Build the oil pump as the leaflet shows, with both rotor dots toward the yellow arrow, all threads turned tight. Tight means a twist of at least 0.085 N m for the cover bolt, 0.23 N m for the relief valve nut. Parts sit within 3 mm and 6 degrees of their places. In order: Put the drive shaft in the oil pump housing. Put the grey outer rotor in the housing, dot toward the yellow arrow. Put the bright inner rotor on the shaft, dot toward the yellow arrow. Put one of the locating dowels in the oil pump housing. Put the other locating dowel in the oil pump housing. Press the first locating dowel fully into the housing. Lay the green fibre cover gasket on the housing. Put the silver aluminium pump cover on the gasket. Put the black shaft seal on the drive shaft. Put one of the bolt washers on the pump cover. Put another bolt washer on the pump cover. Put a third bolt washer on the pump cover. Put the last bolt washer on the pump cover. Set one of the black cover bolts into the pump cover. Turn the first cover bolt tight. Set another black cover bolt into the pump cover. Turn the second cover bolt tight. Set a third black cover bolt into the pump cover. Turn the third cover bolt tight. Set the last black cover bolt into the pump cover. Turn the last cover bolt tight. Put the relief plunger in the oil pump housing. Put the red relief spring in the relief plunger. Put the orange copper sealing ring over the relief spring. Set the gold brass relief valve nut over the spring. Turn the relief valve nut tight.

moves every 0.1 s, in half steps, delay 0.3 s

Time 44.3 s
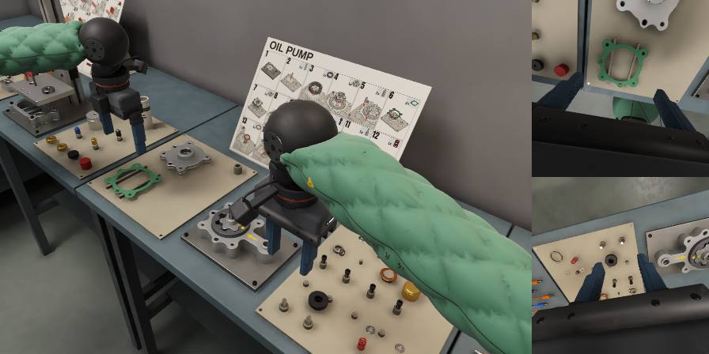C538 R510620356500600500423500563050e577578250 L425625442499600499576500435108e301589444

R501512498500496500493
R501530498500494500500
R499546498502490501483
R499560498502488501500
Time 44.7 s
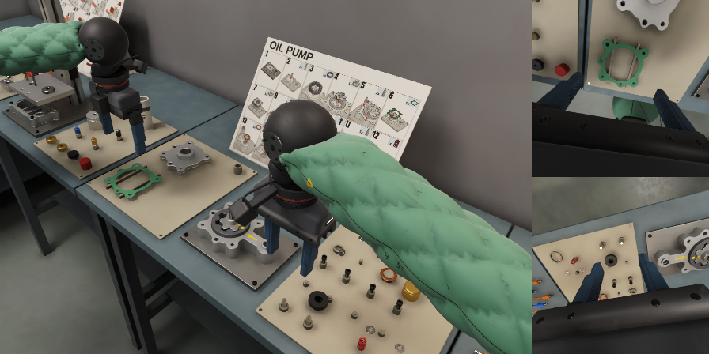C538 R510621356500600499422500563053e577579250 L425625442499600499576500435108e301589444

R499562498500486500495e503532505
R498562499500486500500e502528507
R498550499500488500500
R498538499500492500500
